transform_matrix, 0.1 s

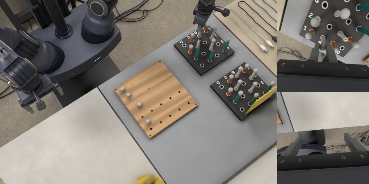R 384 -225 1060, 0 0 -100, 0 -100 0, 110. L 382 515 895, 0 0 -100, 43 -90 0, 18. Base. Camera 939 -141 2063, -36 19 -92, 56 83 -5
right matrix: 1.000 0.000 -0.002 0.384 0.000 -1.000 0.000 -0.225 -0.002 0.000 -1.000 1.060; gripper: 0.110
left matrix: 0.903 0.430 -0.004 0.382 0.430 -0.903 0.002 0.515 -0.003 -0.004 -1.000 0.895; gripper: 0.018
base: 0.000 0.000 0.000

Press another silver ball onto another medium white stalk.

right matrix: 1.000 0.000 -0.001 0.385 0.000 -1.000 0.000 -0.224 -0.001 0.000 -1.000 1.060
left matrix: 0.903 0.430 0.002 0.381 0.430 -0.903 -0.004 0.514 0.000 0.004 -1.000 0.893; gripper: 0.032
